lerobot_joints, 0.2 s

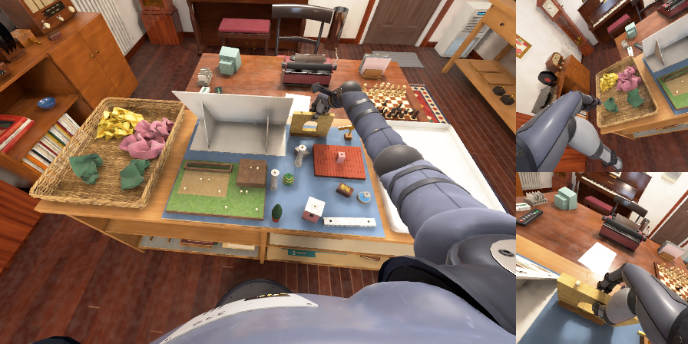R joints 52 27 -27 40 45 -48 13, 739 -378 121, 7 25 -97, 96 -28 0, 13, tips 15 31 124, 24 58 125, 6 58 125, -10 40 64, -21 39 58. L joints 6 74 39 117 81 -102 17, 398 463 464, 0 0 -100, -100 0 0, 96, tips 15 12 123, 21 -106 124, 4 -106 125, -13 -107 122, -28 -104 102. Torso joints 827. Base. Head -11 56. Camera 120 -14 706, 55 -11 -83, -20 -98 0
{"right_j1.pos": 52.1, "right_j2.pos": 27.4, "right_j3.pos": -27.1, "right_j4.pos": 39.6, "right_j5.pos": 44.8, "right_j6.pos": -48.0, "right_j7.pos": 13.0, "right_grip.pos": 13, "right_thumb_x.pos": 15.2, "right_thumb_y.pos": 30.7, "right_thumb_z.pos": 124.3, "right_index_x.pos": 23.7, "right_index_y.pos": 58.0, "right_index_z.pos": 125.4, "right_middle_x.pos": 6.4, "right_middle_y.pos": 58.4, "right_middle_z.pos": 125.4, "right_ring_x.pos": -9.9, "right_ring_y.pos": 40.2, "right_ring_z.pos": 64.3, "right_little_x.pos": -21.0, "right_little_y.pos": 39.3, "right_little_z.pos": 57.9, "left_j1.pos": 6.3, "left_j2.pos": 74.0, "left_j3.pos": 38.7, "left_j4.pos": 116.8, "left_j5.pos": 80.7, "left_j6.pos": -102.3, "left_j7.pos": 16.6, "left_grip.pos": 100, "left_thumb_x.pos": 15.0, "left_thumb_y.pos": 12.0, "left_thumb_z.pos": 123.1, "left_index_x.pos": 21.1, "left_index_y.pos": -105.6, "left_index_z.pos": 124.2, "left_middle_x.pos": 4.0, "left_middle_y.pos": -106.2, "left_middle_z.pos": 125.3, "left_ring_x.pos": -12.6, "left_ring_y.pos": -106.9, "left_ring_z.pos": 121.5, "left_little_x.pos": -28.2, "left_little_y.pos": -104.4, "left_little_z.pos": 102.2, "t1.pos": 827.3, "forward.pos": 0.0, "left.pos": 0.0, "turn_left.pos": 0.0, "pan.pos": -11.5, "tilt.pos": 56.1}

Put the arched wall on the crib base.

{"right_j1.pos": 52.1, "right_j2.pos": 27.5, "right_j3.pos": -27.1, "right_j4.pos": 39.9, "right_j5.pos": 44.7, "right_j6.pos": -48.3, "right_j7.pos": 13.2, "right_grip.pos": 0, "right_thumb_x.pos": 19.1, "right_thumb_y.pos": 64.6, "right_thumb_z.pos": 109.4, "right_index_x.pos": 20.7, "right_index_y.pos": 40.0, "right_index_z.pos": 118.3, "right_middle_x.pos": 5.4, "right_middle_y.pos": 43.4, "right_middle_z.pos": 117.4, "right_ring_x.pos": -9.9, "right_ring_y.pos": 40.2, "right_ring_z.pos": 61.3, "right_little_x.pos": -20.4, "right_little_y.pos": 39.3, "right_little_z.pos": 55.9, "left_j1.pos": 6.3, "left_j2.pos": 73.9, "left_j3.pos": 38.8, "left_j4.pos": 116.8, "left_j5.pos": 80.7, "left_j6.pos": -102.3, "left_j7.pos": 16.6, "left_grip.pos": 100, "left_thumb_x.pos": 15.0, "left_thumb_y.pos": 12.0, "left_thumb_z.pos": 123.1, "left_index_x.pos": 21.1, "left_index_y.pos": -105.6, "left_index_z.pos": 124.2, "left_middle_x.pos": 4.0, "left_middle_y.pos": -106.2, "left_middle_z.pos": 125.3, "left_ring_x.pos": -12.6, "left_ring_y.pos": -106.9, "left_ring_z.pos": 121.5, "left_little_x.pos": -28.2, "left_little_y.pos": -104.4, "left_little_z.pos": 102.2, "t1.pos": 827.4, "forward.pos": 0.0, "left.pos": 0.0, "turn_left.pos": 0.0, "pan.pos": -11.5, "tilt.pos": 56.1}
